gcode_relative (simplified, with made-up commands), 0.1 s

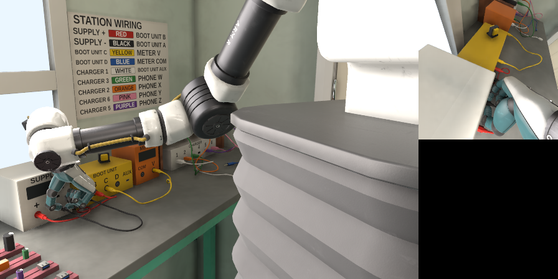R 322 -589 22, 37 -11 -92, -84 -46 -28, 4, tips 15 32 106, 19 59 108, 6 44 63, -9 42 56, -22 41 51. Base. Camera 322 219 361, -40 -89 -23, -91 41 0

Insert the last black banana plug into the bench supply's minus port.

G91 G1 X-5.7 Y7.0 Z7.6 A-0.9 B0.4 C2.5 S8.3
M100 (thumb) 0.9 -3.9 0.3
M100 (index) -1.0 7.4 0.1
M100 (middle) 0.0 0.1 4.0
M100 (ring) -1.0 0.0 3.1
M100 (little) 0.0 -1.1 1.6
